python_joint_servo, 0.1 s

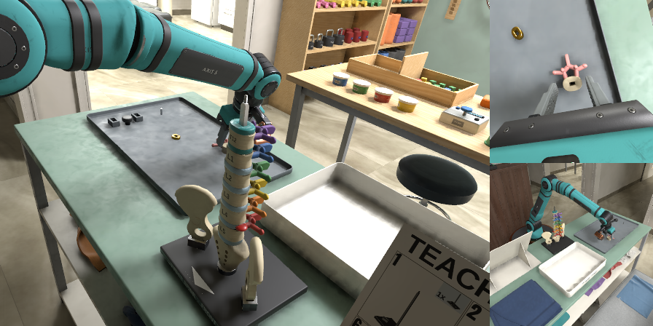R joints -12 26 84 24 67 94, 880 253 805, 1 39 -92, 100 -3 0, 53. Camera 337 -446 1268, 56 65 -52, 79 -60 10
arm.servo_j([-0.201, 0.449, 1.461, 0.423, 1.170, 1.645])
arm.gripper.move(0.053)

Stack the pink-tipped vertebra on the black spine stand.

arm.servo_j([-0.201, 0.460, 1.476, 0.427, 1.149, 1.627])
